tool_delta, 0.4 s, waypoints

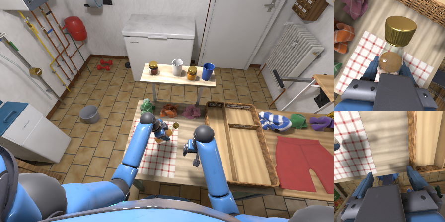R 144 738 258, 0 100 0, 100 0 -10, 94. L -3 790 398, 40 91 13, 21 5 -98, 56. Base. Head 6 54. Camera 918, 0 81 58, 100 0 0

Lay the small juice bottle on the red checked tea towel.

R500500500 L430528487492458518492 B500500500
